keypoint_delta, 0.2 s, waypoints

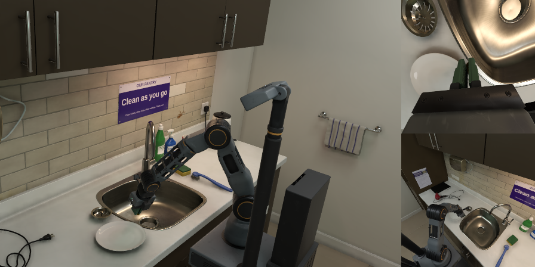R -174 915 1415, -29 91 28, 76 5 64, 7. Camera 1888, 4 36 93, 99 -11 0

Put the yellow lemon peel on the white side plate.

R485501462490500483490500496
